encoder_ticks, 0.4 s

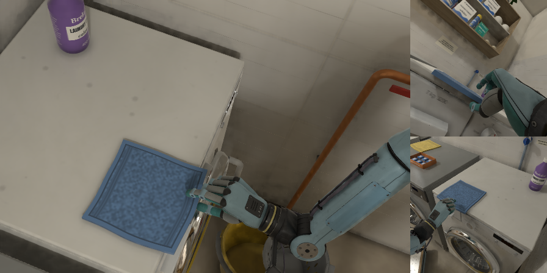R joints 42 74 28 130 -72 -78 -27, 708 46 863, 63 62 -47, 34 33 88, 23, tips 15 21 124, 16 73 126, 6 44 74, -10 40 66, -21 39 60. Torso joints 641. Camera 391 271 1754, 43 -29 -85, -41 -90 10
2522,2884,2369,3527,1232,1159,1736,23,15,21,124,16,73,126,6,44,74,-10,40,66,-21,39,60,641

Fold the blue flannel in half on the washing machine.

2522,2887,2370,3526,1232,1157,1735,15,15,26,125,15,67,126,7,44,74,-10,41,66,-21,39,60,641
